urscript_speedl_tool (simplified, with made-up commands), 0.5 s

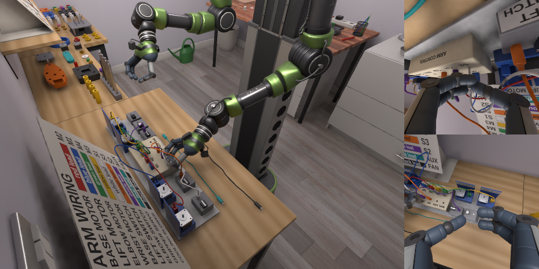R -238 471 769, -38 80 -47, -82 -6 56, 18, tips 0 -18 129, 12 17 131, -12 17 131. L -111 626 521, -80 58 -14, 9 -12 -99, 0, tips 0 7 129, 12 -1 128, -12 -12 132. Base. Camera 1502, 1 70 72, 100 -2 0

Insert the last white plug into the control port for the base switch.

right: speedl(in_tool([0.000, 0.000, 0.000, 0.00, 0.00, 0.00]), a=5)
right: rq_move(218)
right: set_thumb([0.000, 0.000, 0.000])
right: set_index([0.000, 0.000, 0.000])
right: set_middle([0.000, 0.000, 0.000])
left: speedl(in_tool([0.009, 0.000, 0.005, 0.00, 0.00, 0.00]), a=5)
left: rq_move(254)
left: set_thumb([0.000, -0.004, -0.002])
left: set_index([0.000, 0.003, -0.001])
left: set_middle([0.000, 0.002, -0.002])
set_base([0.000, 0.000, 0.000])
